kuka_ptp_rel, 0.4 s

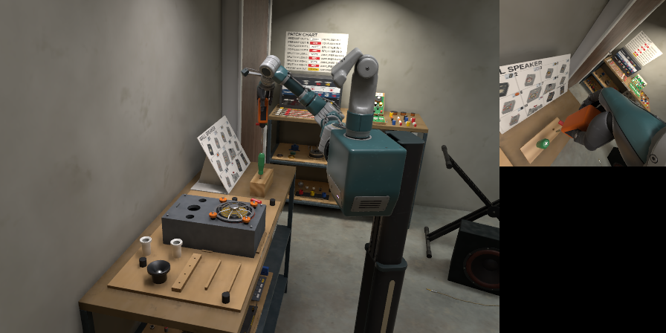R joints 101 104 -64 94 50 -112 57, 256 -679 403, 0 0 -100, 2 -100 0, 36, tips 15 22 124, 20 73 125, 4 73 125, -13 72 122, -28 69 109. Torso joints 762. Base. Camera 469 1100 836, -9 -92 -37, -100 8 2

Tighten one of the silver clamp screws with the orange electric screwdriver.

PTP_REL {A1 1.84, A2 -1.04, A3 -2.88, A4 13.62, A5 7.95, A6 -1.68, A7 6.50}
GRIP(21.0)
